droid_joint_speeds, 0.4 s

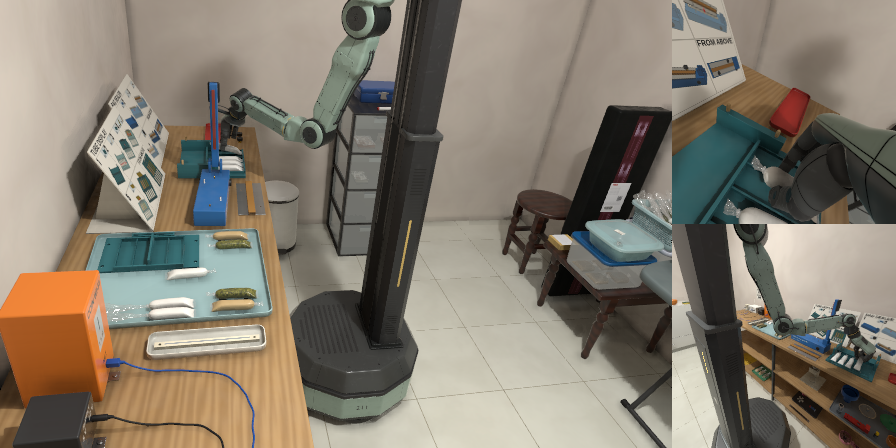R joints 43 14 88 -18 -68 51, 503 -442 70, 22 3 -98, 3 -100 -2, 8, tips 20 38 149, 21 75 150, 8 54 76, -13 51 67. Torso joints 731. Base. Camera 475 1508 836, -21 -84 -50, -98 18 9

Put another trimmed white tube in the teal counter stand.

[-0.01, 0.03, -0.09, -0.04, 0.03, 0.08, 1.00, 0.000, 0.000, 0.000, 0.000, 0.000, 0.000, 0.000, 0.000, 0.000, 0.000, 0.000, 0.000, 0.000, 0.000, 0.000, 0.000]
